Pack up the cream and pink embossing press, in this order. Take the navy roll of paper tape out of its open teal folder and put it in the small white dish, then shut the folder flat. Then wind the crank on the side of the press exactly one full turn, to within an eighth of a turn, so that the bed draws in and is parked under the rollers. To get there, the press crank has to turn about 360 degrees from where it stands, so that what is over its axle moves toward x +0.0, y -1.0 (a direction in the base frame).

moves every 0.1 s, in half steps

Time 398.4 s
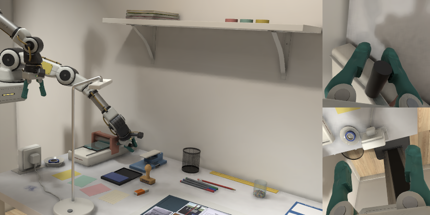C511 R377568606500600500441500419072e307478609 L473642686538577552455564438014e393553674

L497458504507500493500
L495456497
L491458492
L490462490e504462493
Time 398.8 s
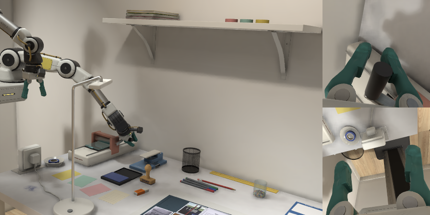C511 R377568606500600500441500419072e307478609 L473634686540574554457568440014e394544673

L490472490497500504500e501470494
L488484487493500507500
L487496483485498511500
L482496480481500512500
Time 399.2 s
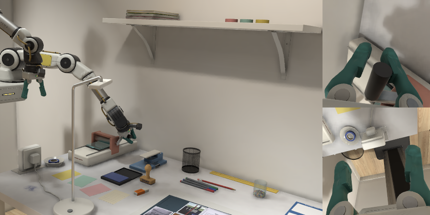C511 R377568606500600500441500419072e308478609 L471631683537578551454563437014e395539673

L480484478481500512500
L479472475483500513500
L477464473485500513500
L476464468488500510500
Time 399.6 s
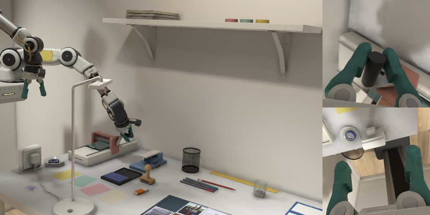C511 R377568606500600500441500419072e308478609 L468628679531585542450553431014e395531677

L474468466491500506500
L472476466
L472486468
L479492475
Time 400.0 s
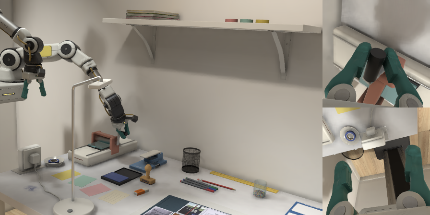C511 R377568606500600500441500419072e308478609 L463623673528588538448547429014e394525676

hold
L495496497
hold
hold
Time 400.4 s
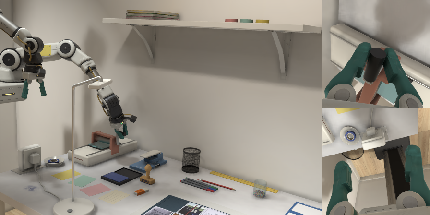C511 R377568606500600500441500419072e308478609 L462622671528588538448547429014e394524676

hold
hold
L498496500500500500530
hold
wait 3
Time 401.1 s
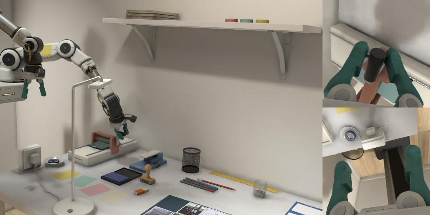C511 R377568606500600500441500419072e308478609 L462622671528588538448547429033e394524676

hold
hold
hold
L495492497
L491480492
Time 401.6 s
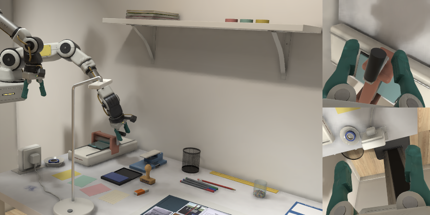C511 R377568606500600500441500419072e308478609 L462622671528588538448547429044e393524676

L487464485500500500516
L484450480
L480436478
L480420478
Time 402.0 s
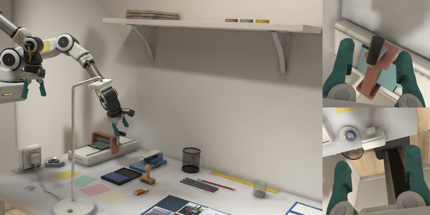C511 R377568606500600500441500419072e308478609 L460615668528588538448547429056e391516675

L480412478
L482412478
L483426482
L487444485
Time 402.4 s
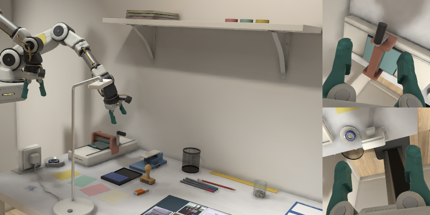C511 R377568606500600500441500419072e308478609 L456597663528588537448547429060e386505676

L491466492
L495484495
hold
hold
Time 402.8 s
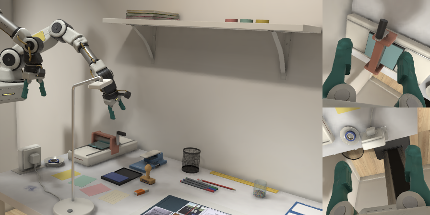C511 R377568606500600500441500419072e308478609 L455593662528588538448547429060e385502676

hold
hold
hold
hold
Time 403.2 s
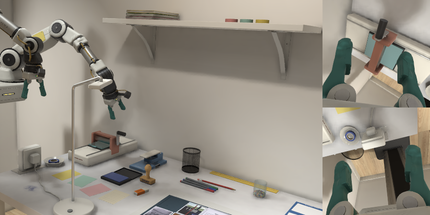C511 R377568606500600500441500419072e308478609 L455593662528588538448547429060e385502676

hold
hold
hold
hold
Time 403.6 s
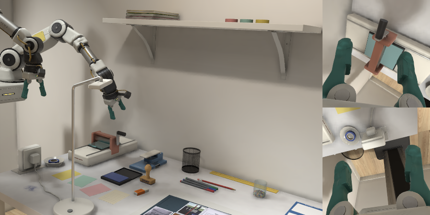C511 R377568606500600500441500419072e308478609 L455593662528588538448547429060e385502676

done
